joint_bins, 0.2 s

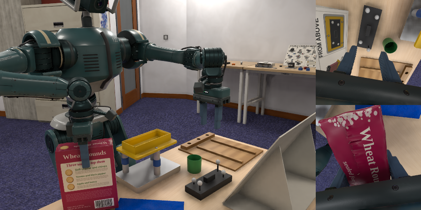R joints 83 66 -98 127 -101 80 8, 350 -253 901, 0 0 -100, 81 -59 0, 59. L joints 82 15 -77 65 78 -97 -48, 565 78 967, 0 0 -100, -99 12 0, 45. Torso joints 409. Base. Camera 992 -625 1249, -66 70 -26, 73 68 -3

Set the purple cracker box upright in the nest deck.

132 129 132 130 134 133 128 127 128 128 128 128 128 128 128 104 128 128 128 128
